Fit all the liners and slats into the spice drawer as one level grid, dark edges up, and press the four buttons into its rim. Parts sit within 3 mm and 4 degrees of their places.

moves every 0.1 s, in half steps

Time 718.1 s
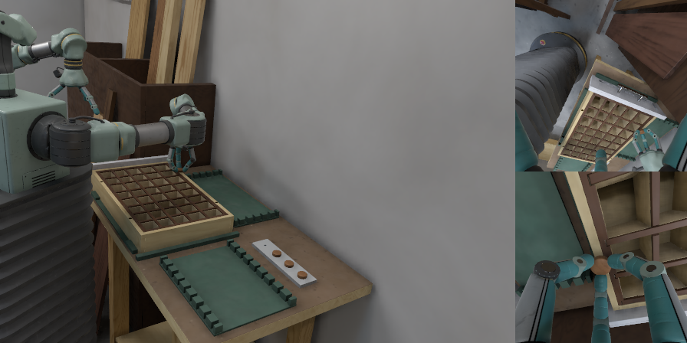C522 R442657642500600500402500519022t500481646i516509646m483509647e458597573 L346612643500600500499500600142t500609627i595445629m405445629e279577641

Rt499518491i482489490m521484486
Rt499518491
R501498496t499518491
hold
R501500496
R500502497
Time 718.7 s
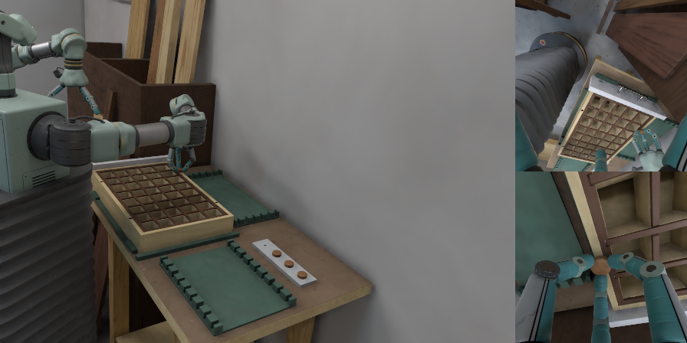C522 R442658642500600500402500519022t500481646i516509646m483509647e458597573 L346612643500600500499500600142t500609627i595445629m405445629e279577641

hold
R501504496
R501504496
R500506497
R499506496
R500508497
hold
R501510496
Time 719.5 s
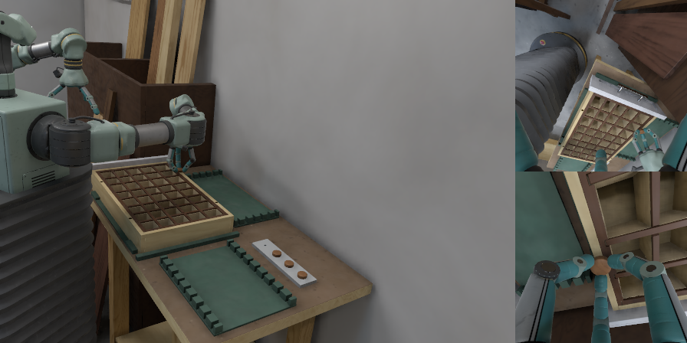C522 R442658642500600501402500519021t500481646i516509646m484509646e458597573 L346612643500600500499500600142t500609627i595445629m405445629e279577641

R501512496
R501514496
R500514494
R500516494
hold
R500518494
hold
hold
Rt500517492i480489488m522487487
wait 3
R501516493
R501514493
R501512493
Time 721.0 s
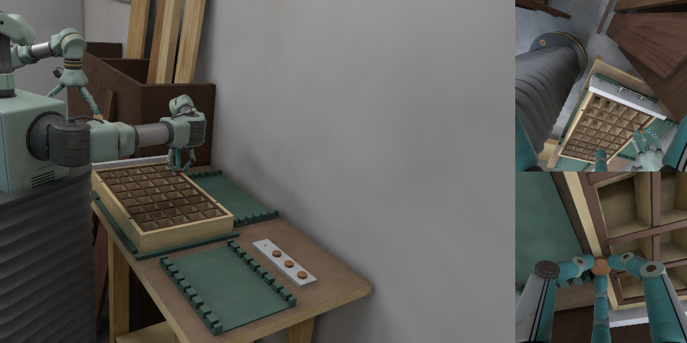C522 R442658642500600501402500519021t500481646i516509645m484509646e459597572 L345612643500600500499500600142t500609627i595445629m405445629e279577641

R500510494
R500508494
R500504494
R500502494
R500500494
R500498494
